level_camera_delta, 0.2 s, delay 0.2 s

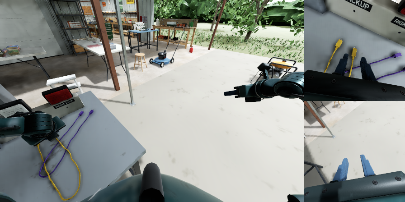R 391 296 413, -10 67 74, 99 0 14, 34. L -469 422 267, -55 77 33, 52 0 86, 34. Base. Head 0 40. Camera 473, 0 64 77, 100 0 0

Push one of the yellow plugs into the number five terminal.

R500500500 L477530512500498500500 B500500500
